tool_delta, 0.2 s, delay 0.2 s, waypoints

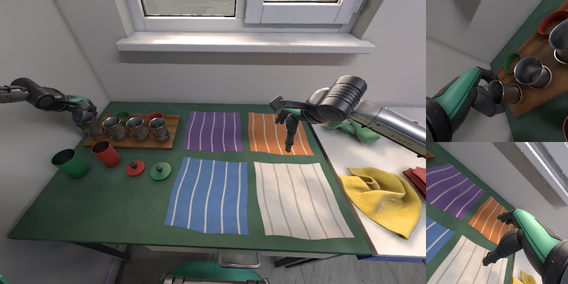R 216 367 357, 0 100 0, 4 0 100, 96, tips 15 -12 123, 21 106 124, 4 106 125, -13 107 122, -28 104 102. L -486 422 482, -24 97 4, -4 3 -100, 48, tips 15 -15 124, 24 -79 126, 6 -77 125, -10 -43 56, -22 -42 51. Base. Camera 1310, 0 75 66, 100 0 0

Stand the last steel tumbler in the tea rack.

R500499500500500500500 L503500509500500500485t502473494i499515497m501513497r500500500l501501501 B500500500
